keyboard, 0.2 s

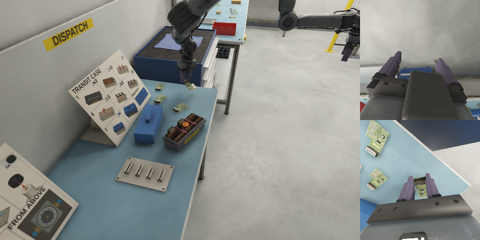R 27 628 1130, -7 99 11, 85 0 53, 30. L 954 531 1223, 0 100 0, -50 0 -86, 94. Base. Camera 708, 0 64 77, 100 1 0

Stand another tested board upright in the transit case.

R> d1 r13 s22 i6 q2 j4 x6
